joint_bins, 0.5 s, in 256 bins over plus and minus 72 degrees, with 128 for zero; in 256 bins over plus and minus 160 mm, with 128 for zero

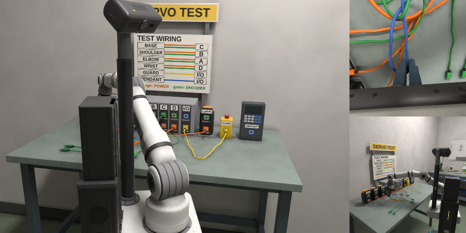R joints -112 49 50 6 76 125, -230 658 99, -13 4 -99, -24 -97 -1, 5. Torso joints 386. Base. Camera -16 -860 557, 11 96 -27, 99 -10 2

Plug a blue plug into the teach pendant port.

124 137 111 127 135 133 15 128 128 128 128
